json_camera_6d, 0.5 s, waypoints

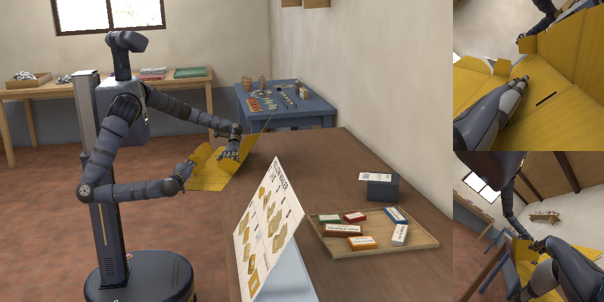R -174 113 1974, 22 37 90, 10 -93 36, 96, tips 16 -12 123, 21 101 126, 4 106 125, -13 107 122, -28 105 102. L 13 84 2275, 0 100 -2, 22 2 98, 30, tips 56 -104 74, 27 -144 97, 3 -153 102, -18 -145 97, -40 -123 85. Base. Camera 1517, -6 -95 -31
{"right": {"position": [-0.174, 0.113, 1.974], "rotation": [-0.970, -0.015, 0.244, 0.104, -0.929, 0.356], "gripper": 0.096, "thumb": [0.016, -0.012, 0.123], "index": [0.021, 0.101, 0.126], "middle": [0.004, 0.106, 0.125], "ring": [-0.013, 0.107, 0.122], "little": [-0.028, 0.105, 0.102]}, "left": {"position": [0.013, 0.084, 2.275], "rotation": [-0.976, 0.007, 0.215, 0.216, 0.015, 0.976], "gripper": 0.030, "thumb": [0.056, -0.104, 0.074], "index": [0.027, -0.144, 0.097], "middle": [0.003, -0.153, 0.102], "ring": [-0.018, -0.145, 0.097], "little": [-0.040, -0.123, 0.085]}, "base": [0.000, 0.000, 0.000]}

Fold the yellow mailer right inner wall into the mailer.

{"right": {"position": [-0.145, 0.115, 1.961], "rotation": [-0.987, 0.018, 0.162, 0.045, -0.926, 0.374], "gripper": 0.096, "thumb": [0.015, -0.011, 0.123], "index": [0.021, 0.105, 0.124], "middle": [0.004, 0.107, 0.125], "ring": [-0.013, 0.107, 0.122], "little": [-0.028, 0.105, 0.102]}, "left": {"position": [0.023, 0.086, 2.277], "rotation": [-0.977, 0.004, 0.215, 0.215, -0.001, 0.977], "gripper": 0.027, "thumb": [0.056, -0.104, 0.074], "index": [0.027, -0.143, 0.097], "middle": [0.004, -0.147, 0.109], "ring": [-0.018, -0.145, 0.097], "little": [-0.040, -0.124, 0.085]}, "base": [0.000, 0.000, 0.000]}
